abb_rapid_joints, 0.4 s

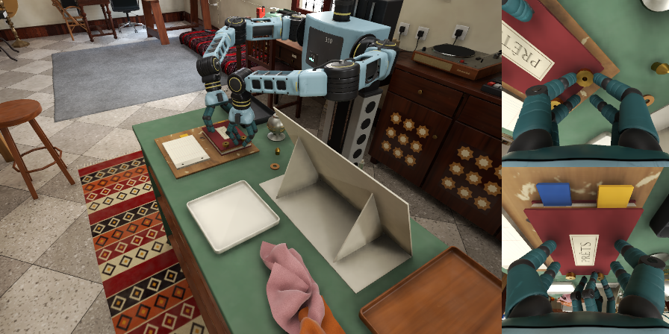R joints 91 25 -102 76 -69 62 42, 539 -25 56, -2 40 -92, -100 -4 0, 80, tips 19 -48 131, 19 48 131, -19 48 131, -19 -48 131. L joints 93 27 -101 85 -86 80 -167, 513 94 52, 0 -1 -100, -71 71 -1, 20, tips 19 17 131, 19 -19 131, -19 -15 130, -19 15 130. Torso joints 622. Base. Camera 890 887 621, -36 -70 -62, -89 46 0
T_ROB_R: MoveAbsJ [91.1,25.2,-101.6,76.3,-68.8,62.3,42.4], vmax, fine, tool0;
T_ROB_R: g_MoveTo 80.4;
T_ROB_R: Set_thumb [18.7,-48.2,131.0];
T_ROB_R: Set_index [18.6,48.4,131.1];
T_ROB_R: Set_middle [-18.6,47.5,131.3];
T_ROB_R: Set_ring [-18.6,-48.1,131.0];
T_ROB_L: MoveAbsJ [93.1,26.8,-101.3,85.2,-86.3,79.9,-167.1], vmax, fine, tool0;
T_ROB_L: g_MoveTo 19.6;
T_ROB_L: Set_thumb [18.7,17.1,130.8];
T_ROB_L: Set_index [18.6,-18.7,131.4];
T_ROB_L: Set_middle [-18.6,-15.1,130.1];
T_ROB_L: Set_ring [-18.6,14.6,130.3];
Set_torso [622.3];
Set_base [0.0,0.0,0.0];

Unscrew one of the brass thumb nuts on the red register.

T_ROB_R: MoveAbsJ [90.4,25.2,-101.7,76.1,-68.9,61.7,42.1], vmax, fine, tool0;
T_ROB_R: g_MoveTo 77.5;
T_ROB_R: Set_thumb [19.6,-47.2,132.0];
T_ROB_R: Set_index [18.6,47.1,131.8];
T_ROB_R: Set_middle [-18.6,47.6,130.9];
T_ROB_R: Set_ring [-18.6,-48.5,130.9];
T_ROB_L: MoveAbsJ [93.5,27.8,-101.6,86.9,-86.4,79.7,-148.2], vmax, fine, tool0;
T_ROB_L: g_MoveTo 2.3;
T_ROB_L: Set_thumb [18.8,-1.6,122.6];
T_ROB_L: Set_index [18.6,8.4,117.9];
T_ROB_L: Set_middle [-18.6,7.9,119.0];
T_ROB_L: Set_ring [-18.6,-8.5,118.6];
